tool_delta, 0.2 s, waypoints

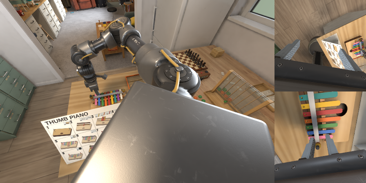R -280 576 450, -1 100 0, 38 1 -93, 30. L -569 221 59, 0 100 0, 41 0 91, 110. Head -66 52. Camera 1501, 0 79 62, 100 0 0

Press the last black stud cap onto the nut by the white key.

R545516501499500492500 L500500500 E501500
